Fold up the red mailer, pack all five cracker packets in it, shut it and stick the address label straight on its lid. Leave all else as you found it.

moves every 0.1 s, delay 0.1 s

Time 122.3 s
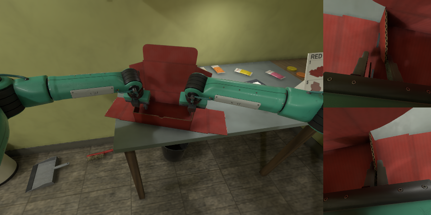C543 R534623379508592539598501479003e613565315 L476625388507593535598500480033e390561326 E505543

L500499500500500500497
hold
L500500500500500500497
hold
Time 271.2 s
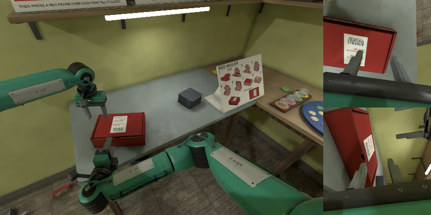C541 R446630343494514599499401514045e537608321 L428618370500600500400500493060e369556298 E495541

hold
hold
hold
hold
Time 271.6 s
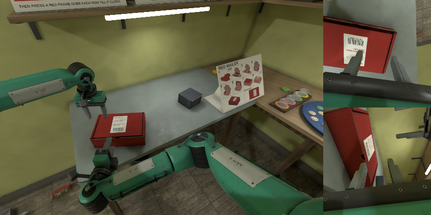C541 R446630343494514599499401514045e537608321 L428618370500600500400500493060e369556298 E495541

hold
hold
hold
hold
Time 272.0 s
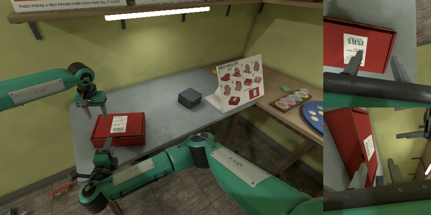C541 R446630343494514599499401514045e537608321 L428618370500600500400500493060e369556298 E495541

done
